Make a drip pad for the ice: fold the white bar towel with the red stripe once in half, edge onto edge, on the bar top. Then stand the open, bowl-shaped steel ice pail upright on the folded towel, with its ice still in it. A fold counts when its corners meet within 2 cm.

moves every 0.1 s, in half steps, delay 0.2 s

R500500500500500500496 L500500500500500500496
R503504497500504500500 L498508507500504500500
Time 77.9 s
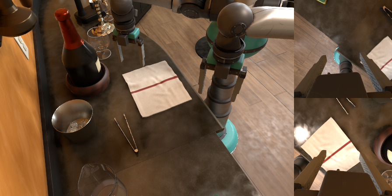C550 R473641412500600501408500540080e467597477 L540625354500600500408500539080e605577359

R506512492500510500488 L494518521500510500489
R510520484500518500500 L488532535500518500500
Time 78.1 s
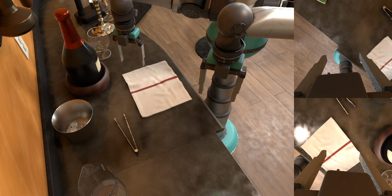C550 R473641412500600501409500541076e467597477 L540626354500600500408500540076e605577358

R514526477500524500490e496494482 L484546549500526500490
R516532472500528500500e495498477 L481554559500530500500
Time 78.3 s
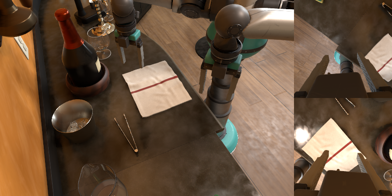C550 R474643410500600501412499547067e467597476 L538629358500600500411500546068e605578358

R518536471500532500490e495498477 L480558563500532500489
R519536469498534501500e495498472 L479562566500534500500
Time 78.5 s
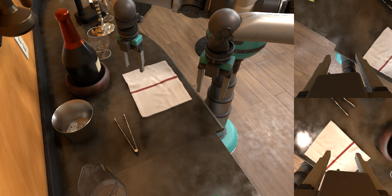C550 R476647407500600501417499556057e466596473 L536635364500600500417500556058e602581358

R519536469497534499490e495500472 L479562566501534502489
R517536469497534499500e496500474 L479560566501534502500
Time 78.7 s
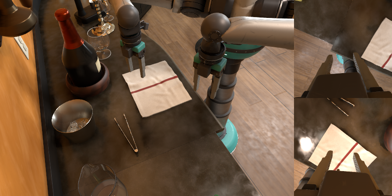C550 R478651404500600501425499566049e466596470 L534642371501600500425501566048e599583357

R518538471498534501489 L480560567500534500489
R519538473500534500500 L481562565500534500500
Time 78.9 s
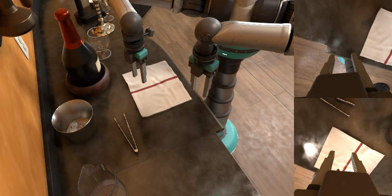C550 R481655401500600501434500575039e465596466 L531649378500600500434500575038e595586358

R517540474499534498493 L480564563500534500494
R514544472497530499500 L482568561503532501500
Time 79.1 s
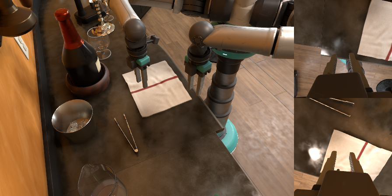C550 R483659398500600501444499583029e465595463 L529656386500600499445501583028e590589359

R514552472498524501500e497512465 L483570558503524501500
R518560471500516500500 L485570551500514500500
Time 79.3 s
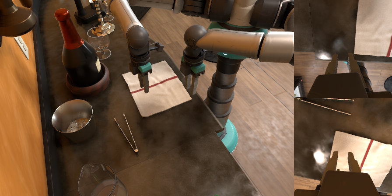C550 R484664395500600500455500589023e465595459 L527663392500600500455500590023e585594360

R517564474 L486566542
R511554482498502501500 L490554533
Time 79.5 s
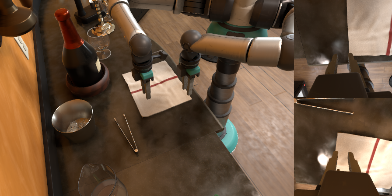C550 R486671392500600501461499592023e465596454 L525671398500600500461500592023e580598362

R507540489 L493538523501500502500
R504522492 L495522512
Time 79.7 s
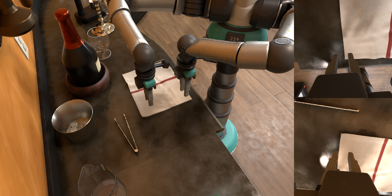C550 R488677390500600501461499592023e465598450 L524677402501600500461500592023e576601364

R503508497
hold
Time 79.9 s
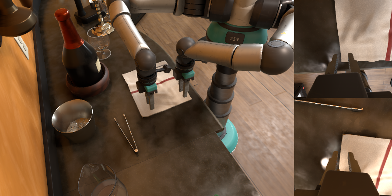C550 R488680389500600500462500592023e465599449 L523680403500600500461500592023e575603365

hold
hold
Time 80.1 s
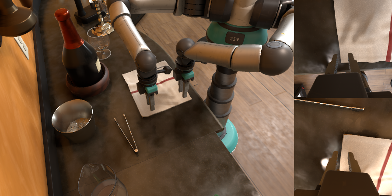C550 R489680389500600500462500592023e465599449 L523680403500600500461500592023e575603365

R498510501 L500508500
R498524501 L499522498
R499536503 L501536496
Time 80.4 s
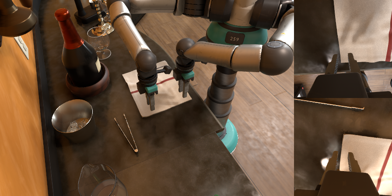C550 R489680389500600500461500592023e465599449 L523680403500600500461500592023e575603365

R499542503 L500542494499502498500
R499540503 L501538496
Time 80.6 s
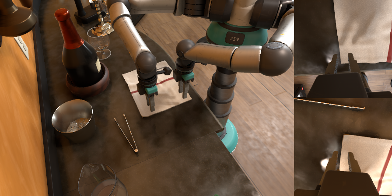C550 R488683389500600500461500592023e465600448 L523683403500600500461500592023e575606365

R501532502 L499532498
R500522500 L500522500
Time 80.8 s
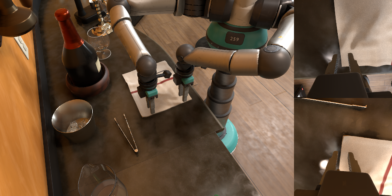C550 R488688389500600500461500592023e465602447 L523688402501600500462500592023e574608365

R500516500 L500516500
R500512500 L500510500
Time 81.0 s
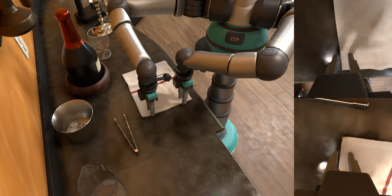C550 R488691390500600500461500592023e465603447 L523691402501600500462500592023e574610365

R500508500 L500508500
R500506500
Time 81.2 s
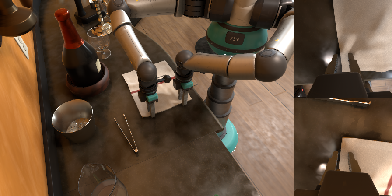C550 R488693390500600500461500592023e465604446 L523692402501600500462500592023e574610365

R500508500 L500506500
L500506500500500500500
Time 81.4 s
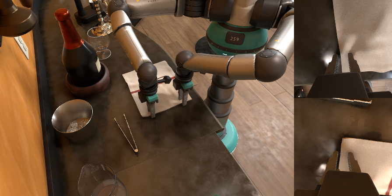C550 R488693390500600500461500592023e465604446 L523692402500600500462500593023e574610365

hold
hold
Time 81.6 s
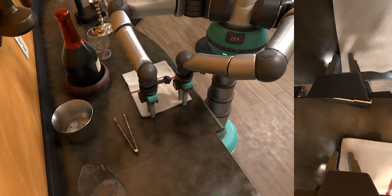C550 R488694390499600500461500592023e465604446 L523692402500600500462500592023e574610365

R498506501499502498491 L500506500500500500492
R499506503499502498485 L499506503500500500485
R499506503
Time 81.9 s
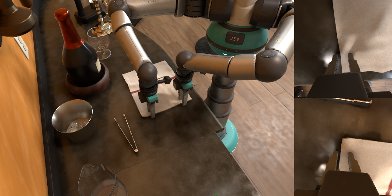C550 R488694390499600500461500592023e465604446 L523692402500600500462500593023e574610365

R499506503500498500493 L500506500499500498494
R499506503
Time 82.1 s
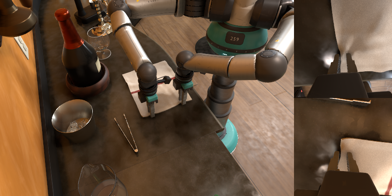C550 R488694390500600500462500593009e465604446 L523692403499600501462499593007e574610365

R497506503499500498500 L501506502
R497506505
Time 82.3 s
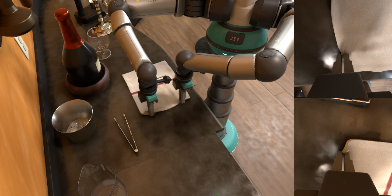C550 R488694390500600500461500592004e465604447 L523692403500600501462499593004e574610366

L499506504
L499506504499500498490
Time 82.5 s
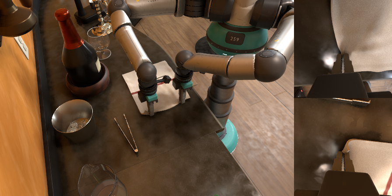C550 R488694390500600500462501592004e465604447 L523692403500600501462499593004e574610366

hold
L501506502500500500500
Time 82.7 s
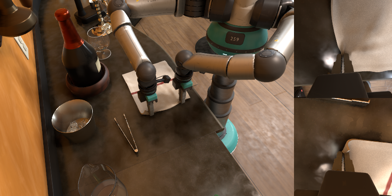C550 R488694390500600499461501592004e465604448 L522692403500600500462500593004e573610366

hold
hold
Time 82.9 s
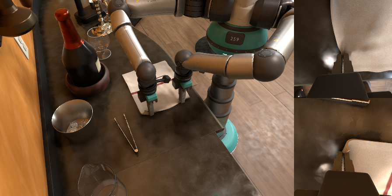C550 R488694390500600499461501592004e465604448 L522692403501600500462500593004e573610366

R502494493 L505494488
R509482476 L512482473
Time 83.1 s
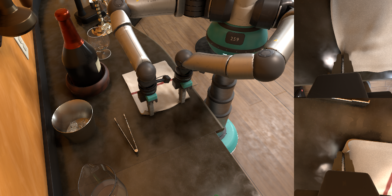C550 R488694390500600499461501592004e465604448 L522692403500600500462500592004e573610366

R518478452 L520478451
R526480437 L525480435
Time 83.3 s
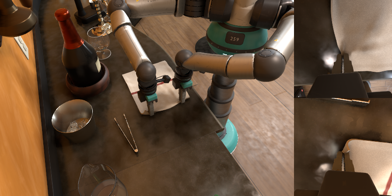C550 R488692389501600500462501592004e465603445 L523691402500600500462500593004e576609364

R530486425 L528486424
R532490418 L530492417
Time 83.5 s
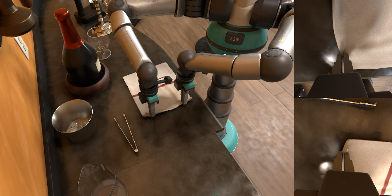C550 R491690383500600500462500592004e467602439 L526689396500600500462500593004e581607361

R534494416 L533494414
R534496416 L533496414
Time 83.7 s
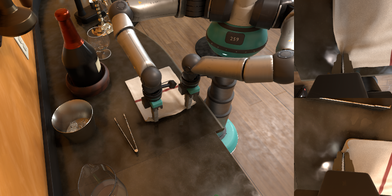C550 R494689375500600500462500592004e470602430 L529687388500600501462500593004e587606357

R534494416500500500500 L534496416
R532496418 L532496416497500499500
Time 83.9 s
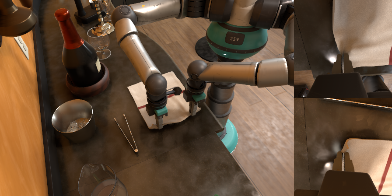C550 R498688365500600500462500592004e474603421 L533687378500600501462499593004e594606354

R530496423 L529496421
R527496433 L526496431
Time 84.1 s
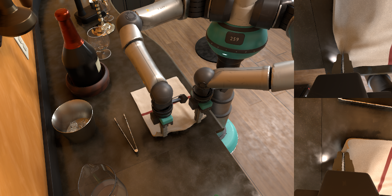C550 R502688356500600500462500592004e480604413 L537686369500600501462499593004e600605353

R521496449 L521496447
R514498466 L514498466
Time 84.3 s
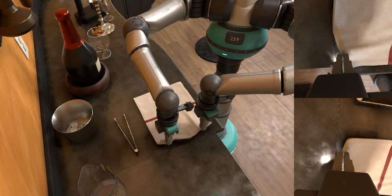C550 R505687348500600500462500592004e485605407 L540686361501600500462500593004e604605352

R505500484 L505500484
R501500496
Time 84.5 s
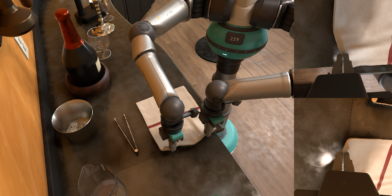C550 R508687343500600500462500592004e488606404 L543686356501600500462500593004e606605351

hold
hold
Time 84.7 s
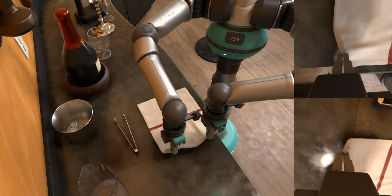C550 R508687342500600500462500592004e489607404 L543686354501600500462500593004e606605351

hold
R495484510 L495482512
R491466524 L490464526
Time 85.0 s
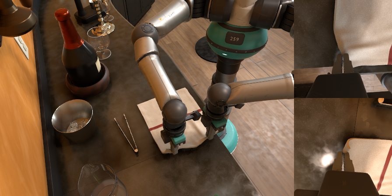C550 R508687342500600500462500592004e489606404 L543686354501600500462500593004e606605351

R486452540e468460538 L486452540
R481448552 L483448552
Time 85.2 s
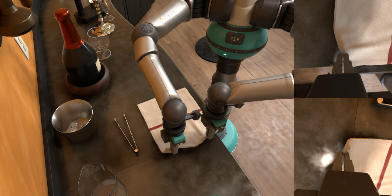C550 R507685343500600500462500592004e486604406 L542683356500600500462500593004e606603351

R477450564 L477448564e472464511
R474456576 L472456576502500499500e461464517
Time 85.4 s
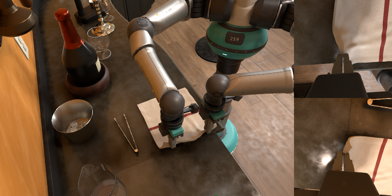C550 R505679348500600499462501592004e482599411 L540678361500600500462501593004e604600352

R470464583 L467464588e454472519
R467476588 L468474590
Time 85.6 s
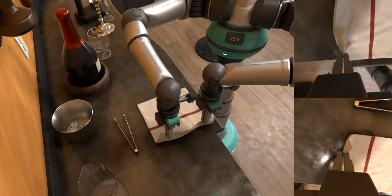C550 R503673355500600499462500592004e477596419 L537672368500600500462500593004e599596354

R466490591 L466488591
R466506591 L467506593
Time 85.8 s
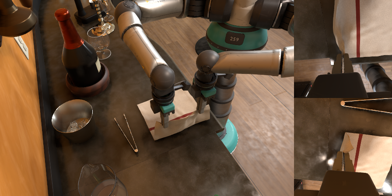C550 R499670365500600499462501592004e472594428 L534668378500600500462500593004e593594356

R467522588 L466522591501500502500
R470534583 L471534585
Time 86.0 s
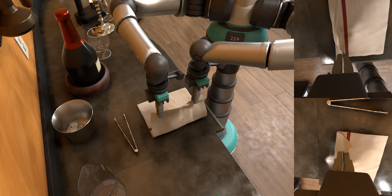C550 R495669375500600499462501592004e468595438 L530668388501600500462500593004e586594360

R475540571 L476540575
R479540559 L478540562
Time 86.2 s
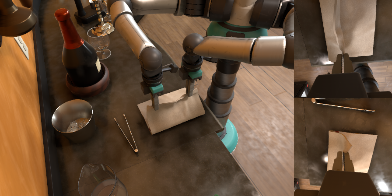C550 R492672384500600500462501592004e465598448 L526671397500600500462500593004e579596363

R482544550 L481544550
R484546543 L484546543
